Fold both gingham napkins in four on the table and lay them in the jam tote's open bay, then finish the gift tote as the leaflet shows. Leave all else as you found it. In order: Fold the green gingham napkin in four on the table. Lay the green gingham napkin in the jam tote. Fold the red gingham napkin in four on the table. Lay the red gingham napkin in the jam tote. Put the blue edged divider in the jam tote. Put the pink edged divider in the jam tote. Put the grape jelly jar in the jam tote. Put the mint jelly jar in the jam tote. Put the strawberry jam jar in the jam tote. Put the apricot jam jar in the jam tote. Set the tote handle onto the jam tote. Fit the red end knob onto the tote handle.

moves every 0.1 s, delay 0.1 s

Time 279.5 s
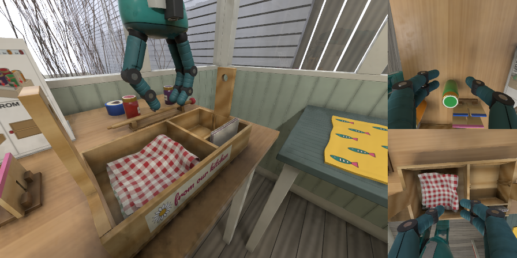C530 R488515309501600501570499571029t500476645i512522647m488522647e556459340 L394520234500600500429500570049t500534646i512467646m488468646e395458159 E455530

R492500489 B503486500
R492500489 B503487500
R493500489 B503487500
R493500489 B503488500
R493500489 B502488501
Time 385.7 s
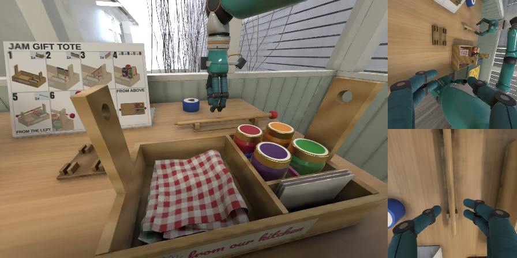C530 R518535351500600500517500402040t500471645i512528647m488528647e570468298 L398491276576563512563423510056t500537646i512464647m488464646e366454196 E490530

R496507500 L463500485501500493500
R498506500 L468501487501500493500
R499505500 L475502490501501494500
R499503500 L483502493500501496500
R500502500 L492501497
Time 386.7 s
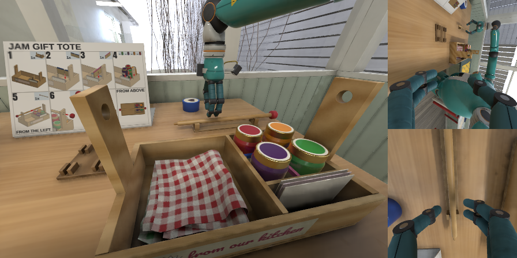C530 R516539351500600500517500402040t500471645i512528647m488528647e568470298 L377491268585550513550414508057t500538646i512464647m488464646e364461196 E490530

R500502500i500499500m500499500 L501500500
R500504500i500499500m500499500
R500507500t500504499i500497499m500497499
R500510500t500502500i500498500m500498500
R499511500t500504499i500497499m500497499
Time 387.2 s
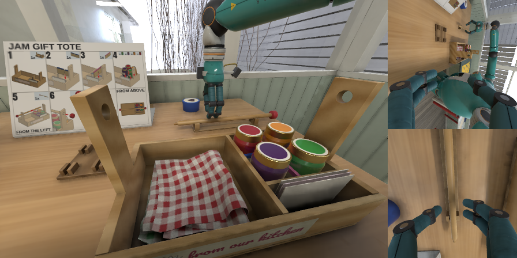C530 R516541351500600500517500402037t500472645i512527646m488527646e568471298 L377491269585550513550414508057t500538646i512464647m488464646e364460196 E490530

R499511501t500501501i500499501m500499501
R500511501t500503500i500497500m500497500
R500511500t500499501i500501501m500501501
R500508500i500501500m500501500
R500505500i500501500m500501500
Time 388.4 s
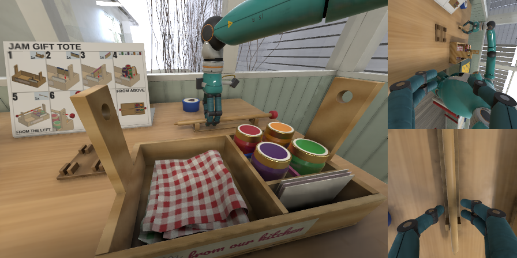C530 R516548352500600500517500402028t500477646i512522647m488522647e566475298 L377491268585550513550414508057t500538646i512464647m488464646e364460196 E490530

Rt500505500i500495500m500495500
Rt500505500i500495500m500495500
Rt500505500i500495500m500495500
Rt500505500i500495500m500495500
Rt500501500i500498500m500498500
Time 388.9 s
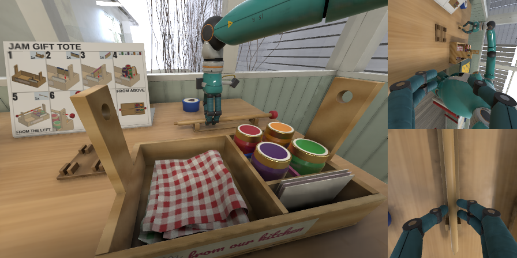C530 R516548352500600500517500402014t500484646i512515647m488516647e566475298 L377491268585550513550414508057t500538646i512464647m488464646e364460196 E490530

Rt500511495i500492497m500492497
Rt500523488i500483492m500483492
Rt500530482i500476488m500476488
hold
hold
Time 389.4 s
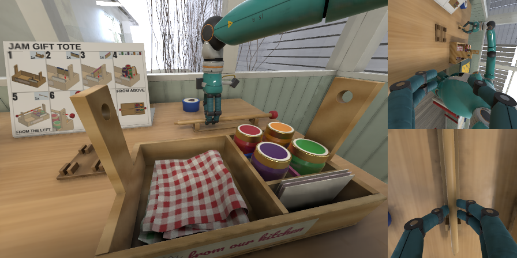C530 R516548352500600500517500402009t500487645i512514646m488514646e566475298 L377491269585550513550414508057t500538646i512464647m488464646e364460196 E490530

R499493500t500528484
R499484500
R500477500500498499500
R502473499500495499500
R506468496500490500500
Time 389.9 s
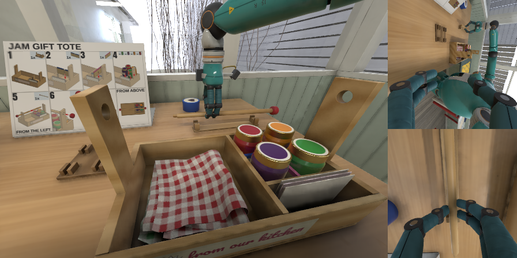C530 R516540351500600500520500402009t500487644i512514646m488514646e567472298 L377491268585550513550414508057t500538646i512464647m488464646e364460196 E490530

R511466493500485500500
R515468490500482500500
R517471488500482500500
R516477489500483499500
R514483491499483499500
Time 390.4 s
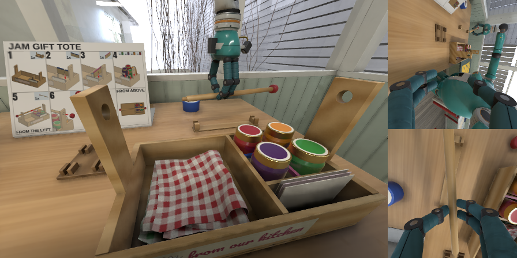C530 R523523347500600501547501412009t500487644i512514646m488514646e577463297 L377491268585550513550414508057t500538646i512464647m488464646e364461196 E490530

R512488493499482500500
R511491494500482500500
R510493495500483500500
R508494496499483499500
R507495496499483499500
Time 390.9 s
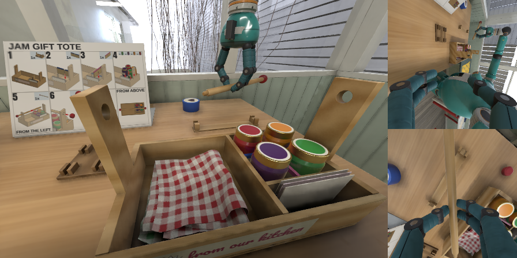C530 R529518343500600500573500432009t500487644i512514646m488514646e585459295 L377491268585550513550414508057t500538646i512464647m488464646e364460196 E490530

R507495497500483500500
R508496497500483500500
R507496497500482500500
R507496498500482500500e507495497
R506496498500483500500
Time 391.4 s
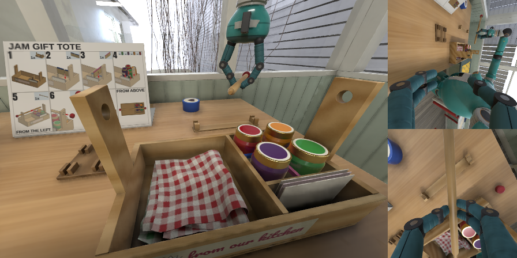C530 R533515341500600500592500460009t500487644i512514646m488514646e589458293 L377491268585550513550414508057t500538646i512464647m488464646e364460196 E490530

R505496497500483500500t500527485i500476488
R505497497500483500500
R505497498500483500500
R504497498500482500500
R503498497500482500500
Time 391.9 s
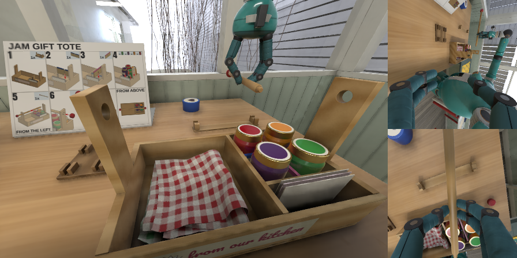C530 R535514340500600500600500492009t500487644i512514646m488514646e592457292 L377491269585550513550414508057t500538646i512464647m488464646e364460196 E490530

R502499497501483500500
R501499497501483500500
R501498496500483500500
R501498496500483500500
R500498497500483500500
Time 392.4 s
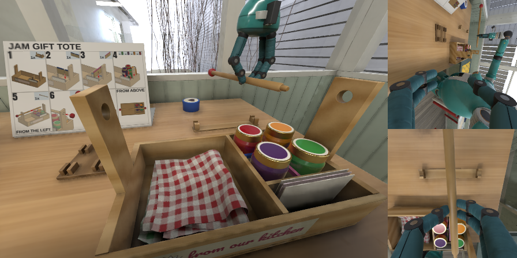C530 R536513338500600500597500525009t500487644i512514646m488514646e594457291 L377491268585550513550414508057t500538646i512464647m488464646e364460196 E490530

R500499497500482500500
R500499497500482500500
R500499497500483500500
R500499497500483500500
R500499497500483500500
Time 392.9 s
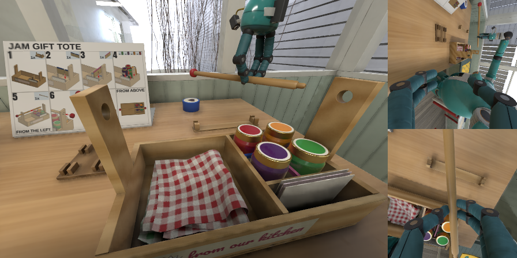C530 R536512336500600500583500556009t500487644i512514646m488514646e595457291 L377491268585550513550414508057t500538646i512464647m488464646e364460196 E490530

R500499498500483500500
R500499498500482500500
R499499497500482500500
R499500497500483500500
R499500496500483500500
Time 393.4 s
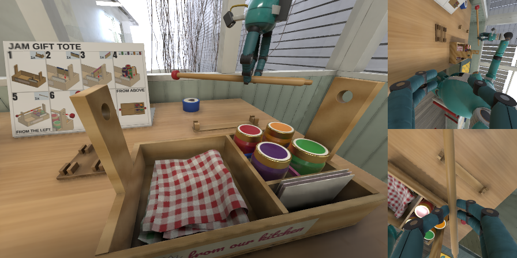C530 R536512335500600500560500580009t500487644i512514646m488514646e596457290 L377491268585550513550414508057t500538646i512464647m488464646e364460196 E490530

R500500496500483500500
R499499496500483500500
R497500495500483500500
R493500494500482500500i500475487m500476488e498497500
R487500492500482500500
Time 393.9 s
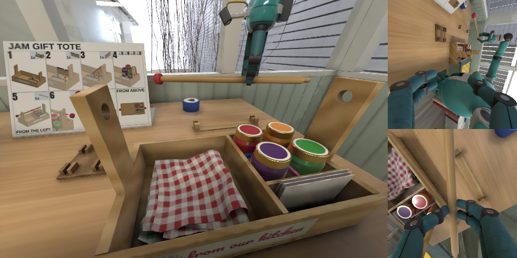C530 R535512332501600500531500595009t500487644i512514646m488514646e597458290 L377491268585550513550414508057t500538646i512464647m488464646e364460196 E490530

R482499491500483501500
R477500489500483501500
R473500489500483500500
R474500490500485500500
R476501490500487500500
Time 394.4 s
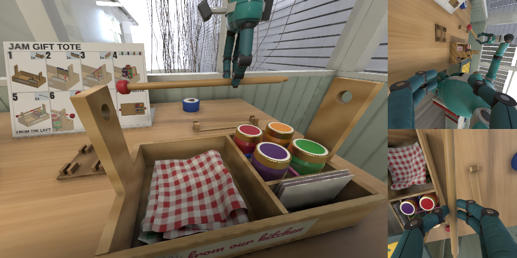C530 R523512327500600500499500600009t500487644i512514646m488514646e591458293 L377491268585550513550414508057t500538646i512464647m488464646e364461196 E490530

R481500492500489500500
R486499494500492500500
R493499497500496501500
hold
hold
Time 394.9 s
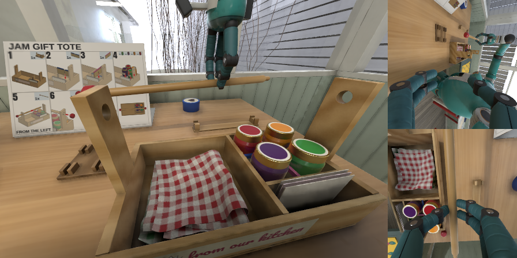C530 R516512324500600501484499599009t500487644i512514646m488513646e584458295 L377491268585550513550414508057t500538646i512464647m488464646e365461196 E490530

hold
hold
R500501500
hold
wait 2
R495499499
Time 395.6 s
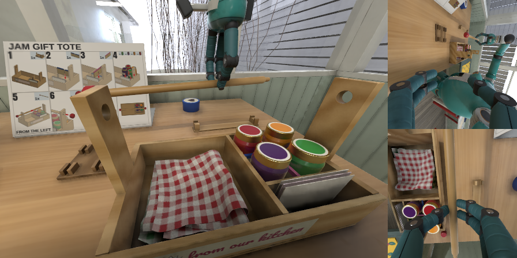C530 R516512324500600501484499599009t500487644i512514646m488513646e585458295 L377491269585550513550414508057t500538646i512464647m488464646e364461196 E490530

R490499497
R486499496
R483500495
R479499494500500501500
R477499493
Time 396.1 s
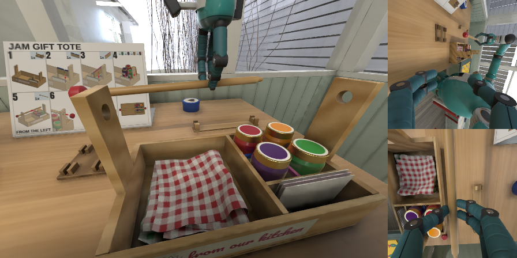C530 R510512323500600500484500599009t500487644i512514646m488513646e580458296 L377491268585550513550414508057t500538646i512464647m488464646e364461196 E490530

R475499492500500501500
R475499491t500526486
R475498491500500502500
R474498490
R475499490
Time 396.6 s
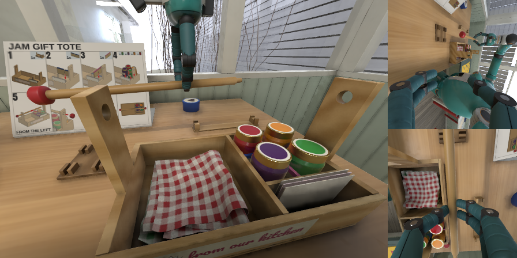C530 R497512318498600500484499599009t500487645i512513646m488513646e569458297 L377491268585550513550414508057t500538646i512464647m488464646e364461196 E490530

R476500490500500501500
R476499490
R476498490499500501500
R477499490
R477500490500500502500
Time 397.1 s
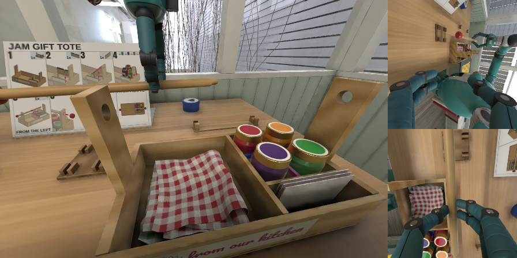C530 R483511313497600500484500599009t500487645i512513646m488513646e558458298 L377491268585550513550414508057t500538646i512464647m488464646e364461196 E490530

R476500490
R476499490
R475499489
R475500488
R475501489
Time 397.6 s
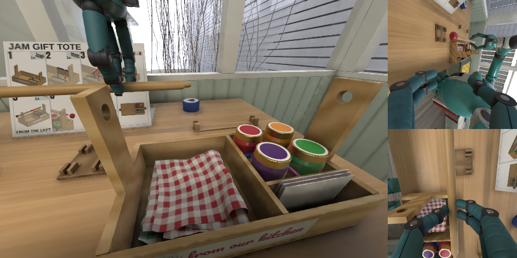C530 R470511308496600500484500599009t500487645i512513646m488513646e546458296 L377491268585551513550414508057t500538646i512464647m488464646e364461196 E490530

R475501490
R476502489
R477502488
R477501488
R477501487
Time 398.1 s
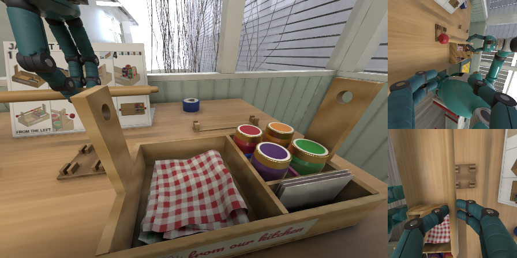C530 R456512302496600500484500599009t500487645i512513646m488513646e533458292 L377491269585551513550414508057t500538646i512464647m488464646e364461196 E490530

R478501486
R479501484
R479500483
R480499481
R488499479
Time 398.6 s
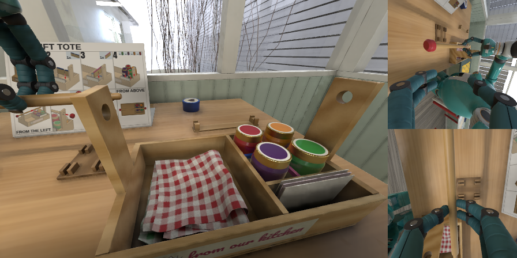C530 R444512294496600500484500599009t500487645i512513646m488513646e521458286 L377491268585551513550414508057t500538646i512464647m488464646e364461196 E490530

R497500478
R502501480
R504501482
R505501484
R505500488
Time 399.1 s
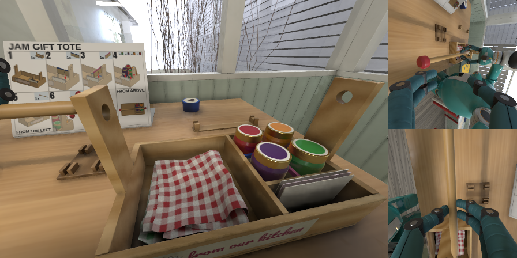C530 R441512283495600500484499599009t500487645i512513646m488513646e519457285 L377491269585550513550414508057t500538646i512464647m488464646e364461196 E490530

R503500494
R501500498
hold
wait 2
R501500499
R502500499i500474486m500476488
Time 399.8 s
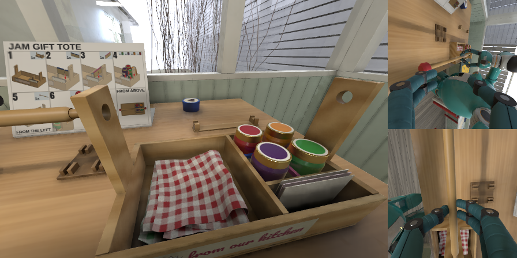C530 R443513279495600500484499599009t500487645i512513646m488513646e520457286 L377491268585550513550414508057t500538646i512464647m488464646e364461196 E490530

R503500499500500501500
R504500498
R504499499
R505499500
R506500501
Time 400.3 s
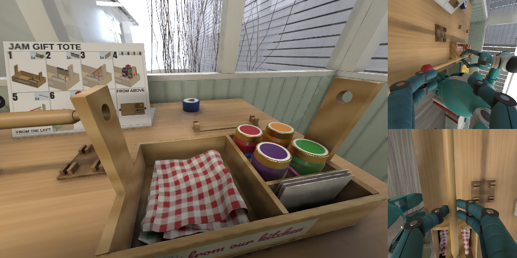C530 R444513278495600500484499599009t500487645i512513646m488513646e522457287 L377491268585550513550414508057t500538646i512464647m488464646e364461196 E490530

R506500501
R506500501
R506500501
R505500501
R505500501
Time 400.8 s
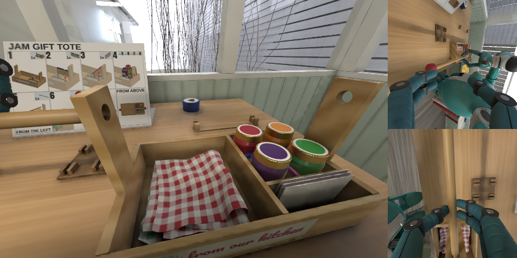C530 R448513279495600500484499599009t500487645i512513646m488513646e525457289 L377491268585550513550414508057t500538646i512464647m488464646e364461196 E490530

R506500501
R506499501
R506499502
R505499501
R505500501
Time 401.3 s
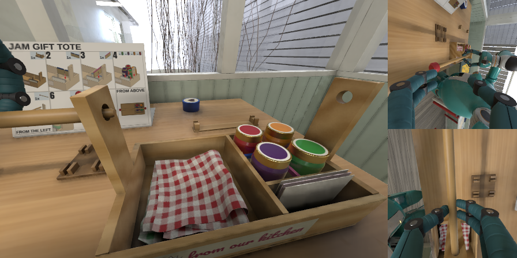C530 R451512280495600500484499599009t500487645i512513646m488513646e528457290 L377491268585550513550414508057t500538646i512464647m488464646e364461196 E490530

R505500501
R506500501
R506499500
R505499500
R505499501
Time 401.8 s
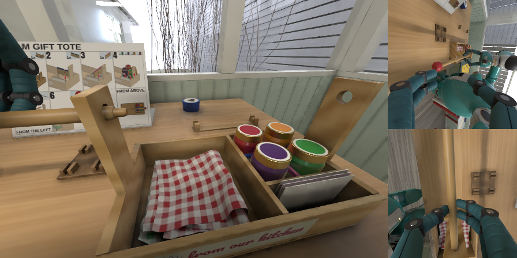C530 R454512280495600500484499599009t500487645i512513646m488513646e531457291 L377491269585550513550414508057t500538646i512464647m488464646e364461196 E490530

R506500501
R506500501
R506500501
R506500501
R505500501
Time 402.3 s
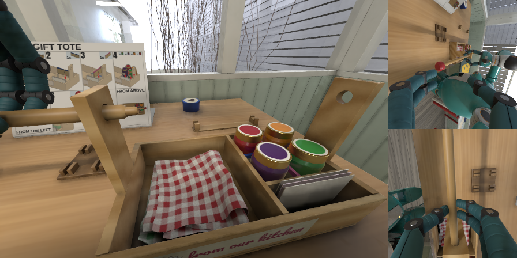C530 R457512280495600500484499599009t500487645i512513646m488513646e534457293 L377491269585550513550414508057t500538646i512464647m488464646e364461196 E490530

R505500501
R505500501
R505500501
R505500501
R506500501
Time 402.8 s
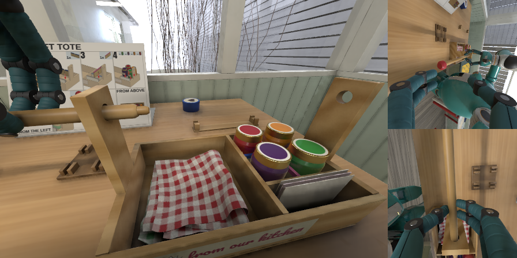C530 R460512281495600500484499599009t500487645i512513646m488513646e537457294 L377491268585550513550414508057t500538646i512464647m488464646e364461196 E490530

R506499501
R505499501
R505500501
R506501501
R506501501
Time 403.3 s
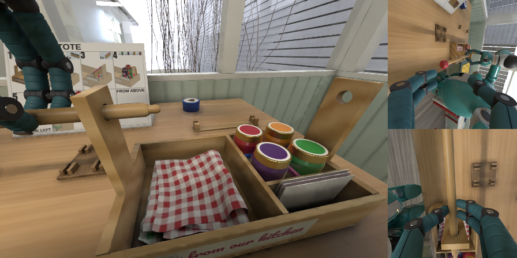C530 R463512281495600500484499599009t500487645i512513646m488513646e539457294 L377491268585550513550414508057t500538646i512464647m488464646e364461196 E490530

R505500501
R505500501
R505499500
R504499500
hold
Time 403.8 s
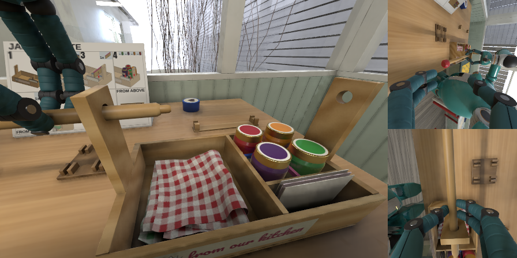C530 R466513282495600500484499599009t500487645i512513646m488513646e542457295 L377491269585550513550414508057t500538646i512464647m488464646e364461196 E490530

hold
hold
hold
Rt500526487 L501503500500500498500
L503507499501500495500e500502500
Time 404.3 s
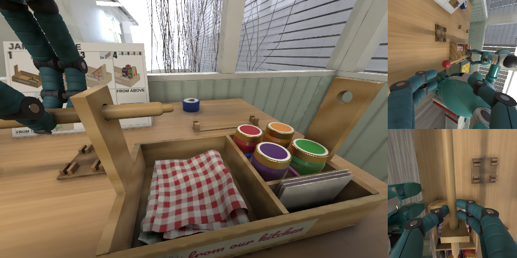C530 R466512282495600500484499599009t500487645i512513646m488513646e543457295 L377491269586550513550414508057t500538646i512464647m488464646e364461196 E490530

L506513499502500492500
L509517499502500490500
L512519499502500488500
L513519499502500487500
R500500500 L513518500502500488500
